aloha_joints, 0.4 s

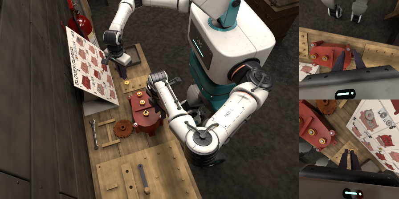R joints 88 38 -87 100 -92 92 -156, 465 -164 951, 0 0 -100, 61 -79 0, 12. L joints 102 34 -104 123 94 -78 -71, 345 104 944, 0 0 -100, -35 94 0, 34. Torso joints 388. Base. Camera 459 559 1824, -8 -52 -85, -96 27 -7
[1.775, 0.590, -1.819, 2.151, 1.640, -1.369, -1.248, 0.26, 1.528, 0.669, -1.524, 1.748, -1.602, 1.600, -2.718, 0.09, 0.388, 0.000, 0.000, 0.000]

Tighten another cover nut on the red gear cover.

[1.815, 0.785, -1.838, 2.040, 1.679, -1.427, -1.139, 0.26, 1.529, 0.430, -1.521, 1.646, -1.603, 1.603, -2.775, 0.00, 0.388, 0.000, 0.000, 0.000]
